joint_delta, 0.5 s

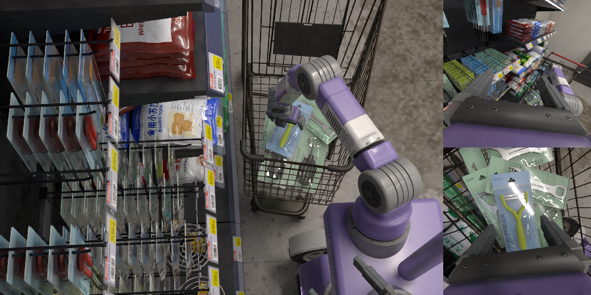R joints 64 64 -3 83 120 -25 106, 183 -585 574, -23 -13 -96, -89 43 16, 94. L joints -24 -45 -4 127 34 50 122, 233 88 1316, 51 -82 -26, -85 -52 -3, 94. Torso joints 183. Camera 448 274 2379, -2 -39 -92, -100 5 0

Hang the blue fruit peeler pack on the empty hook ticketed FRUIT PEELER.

R527575504421496512483500
